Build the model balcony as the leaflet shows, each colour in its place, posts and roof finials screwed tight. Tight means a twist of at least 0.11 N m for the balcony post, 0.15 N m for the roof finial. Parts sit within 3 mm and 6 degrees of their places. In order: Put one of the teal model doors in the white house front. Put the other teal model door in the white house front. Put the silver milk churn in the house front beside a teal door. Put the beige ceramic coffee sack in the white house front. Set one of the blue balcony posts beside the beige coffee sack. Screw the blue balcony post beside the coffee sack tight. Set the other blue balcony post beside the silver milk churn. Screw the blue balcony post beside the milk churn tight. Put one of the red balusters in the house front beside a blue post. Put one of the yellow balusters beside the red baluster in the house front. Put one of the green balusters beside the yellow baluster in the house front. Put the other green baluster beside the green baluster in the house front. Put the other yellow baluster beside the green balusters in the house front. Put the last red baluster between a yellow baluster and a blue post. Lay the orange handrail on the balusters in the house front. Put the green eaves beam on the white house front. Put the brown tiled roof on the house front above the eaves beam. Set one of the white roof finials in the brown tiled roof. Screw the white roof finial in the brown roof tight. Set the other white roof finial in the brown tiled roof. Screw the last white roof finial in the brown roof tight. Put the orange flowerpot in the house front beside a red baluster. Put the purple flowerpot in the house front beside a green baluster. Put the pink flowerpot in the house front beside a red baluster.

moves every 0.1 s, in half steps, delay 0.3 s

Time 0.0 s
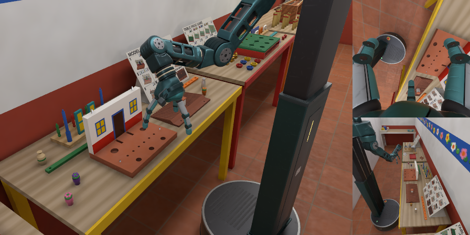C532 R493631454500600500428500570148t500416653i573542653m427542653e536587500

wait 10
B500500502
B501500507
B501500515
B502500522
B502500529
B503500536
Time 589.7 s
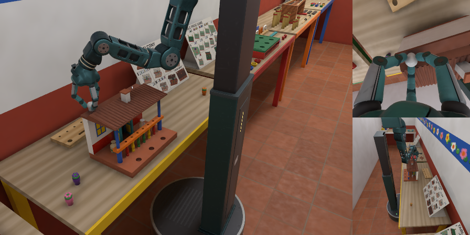C532 R418634489500600501599500516022t500481652i517510652m483510652e489599522

hold
R500500500
Rt500509496m515493492
Rm515493492
Rm515493493
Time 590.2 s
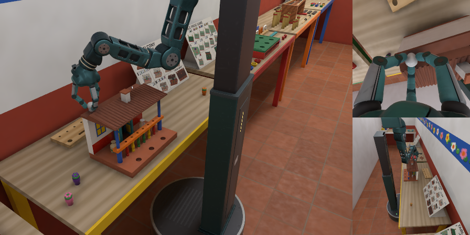C532 R418635490500600500599500516022t500481652i517510652m483510652e490599522

Rm514493493
Rm514493493
Rm514493493
Rm514493493
R500502500m515493493
Rm515493493
R500502500500502500500m514493493
R500504500500514500500m514493493
R500502500500528500500m514493493
R500502500500542498500m515493493
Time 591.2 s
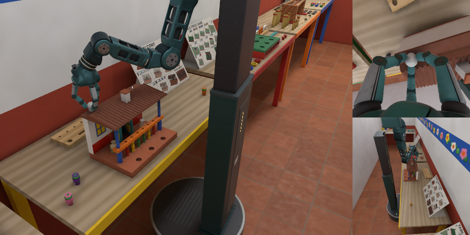C532 R418635490500600500599500516022t500481652i517510652m483510652e490599522

R500502500500552498500m515493493
R500502500502556500500m515493493
R500504500502558500500m515493493
R500502500500558500500m515493493
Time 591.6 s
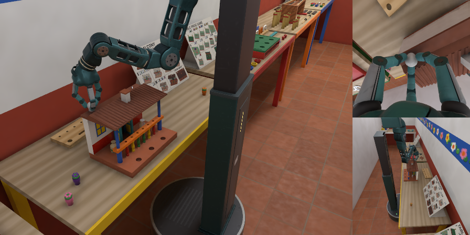C532 R418635490501600500600499491022t500481652i517510652m483510652e489599521

R500502500500556500500m515493493
R500502500502556500500m515493493
R500502500502556498500m515493493
R500502500500558498500m515493493
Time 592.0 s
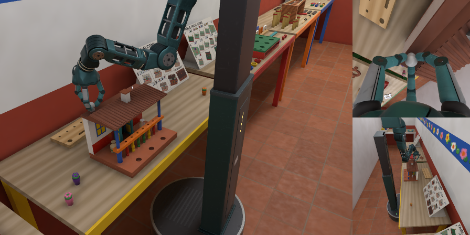C532 R418635490500600500587500450022t500481652i517510652m483510652e486597517

R500502500500556500500m515493493
R500502500500546500500m515493493
R500502498500536498500m515493493
R500502498500520498500m515493493
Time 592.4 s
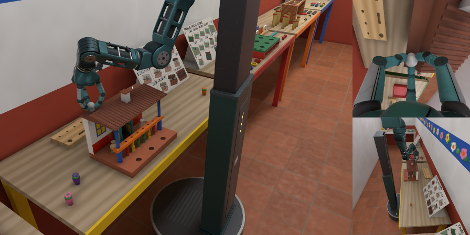C532 R418635490500600500558499419022t500481652i517510652m483510652e481594512

Rm514493493
Rm514493493
Rm514493493
Rt500507497i490494495m511495495
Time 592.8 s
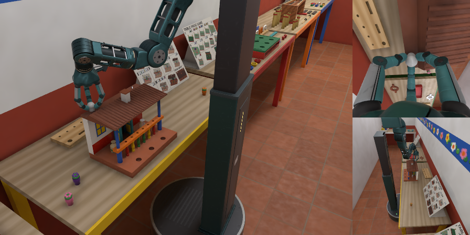C532 R418635490501600499539499408022t500480652i517510652m484510652e477592510

Rt500502499i496498498m504498498
Rt500499500i501500500m499500500
Rt500499500m499501500
Rt500498500i501501500m498501500
Rt500498500i502501500m498501500
Rt500498500m498501500
hold
Rm498501500
R500498502i501501500
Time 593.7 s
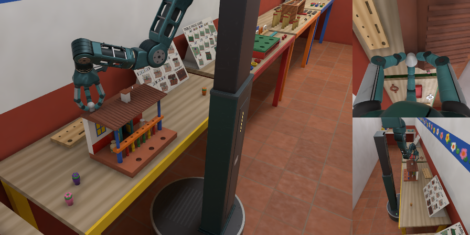C532 R418635489501600499539499408028t500477652i519511652m481511652e477592510

R502498502500498500500
R500500502500480500500t500499500
R500500500500458500500
R500500500500438502500
R500500500500424502500
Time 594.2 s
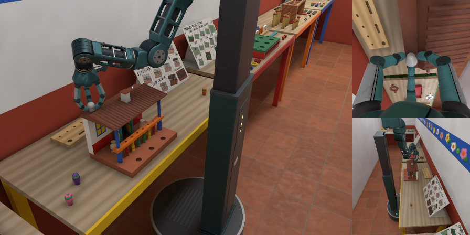C532 R418635490501600499540499408031t500476652i521512652m479512652e477592510

R500500500500416500500
R500500500500416500500
R500500500500418500500
R500500502498420500500
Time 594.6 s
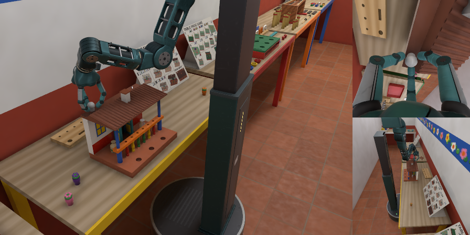C532 R418635489501600500570499428032t500475652i521512652m479512652e483595514

R500500502498430502500
R500498500500448502500
R500498500500472500500
R500500500500490500500
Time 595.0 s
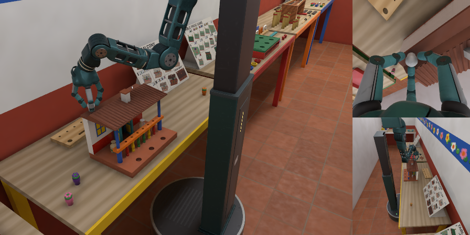C532 R418635489501600501600499491033t500475652i521512652m479512652e488598520

hold
Rt500502500i498499500m502499500
Rt500504500i496498500m504498500
Rt500504500i496498500m504498500
